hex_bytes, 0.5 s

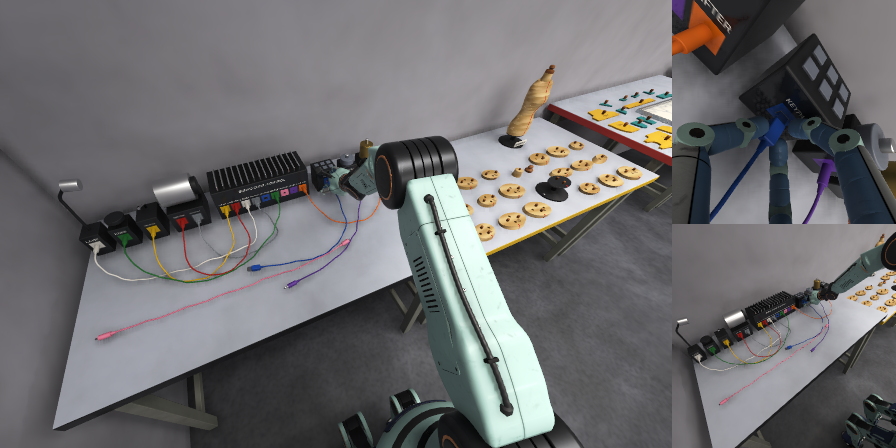R -14 624 772, -33 57 75, 77 -31 57, 17, tips 0 -24 143, 12 6 147, -11 0 143. Base. Camera 681, 0 75 67, 100 0 0

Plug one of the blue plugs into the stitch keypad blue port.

7F680F81286D819889E99800800800800800800800800800800800800
